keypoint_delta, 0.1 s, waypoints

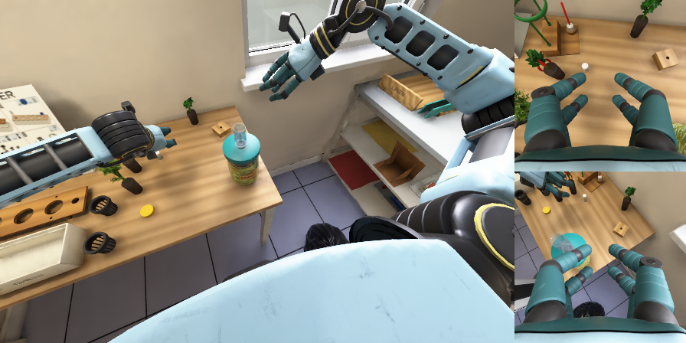R 34 261 430, -67 73 13, 19 0 98, 22, tips 19 -19 131, 19 19 131, -19 19 131, -19 -19 131. L -305 395 360, -28 75 60, 90 -1 43, 38, tips 19 27 132, 19 -27 131, -19 -27 131, -19 27 131. Base. Camera 558, 0 84 54, 100 0 0

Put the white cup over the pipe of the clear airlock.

R499500499501501496502500505i500500501m500500500r500499500 L495521537434498480466498452m500500500r500500500 B500499500
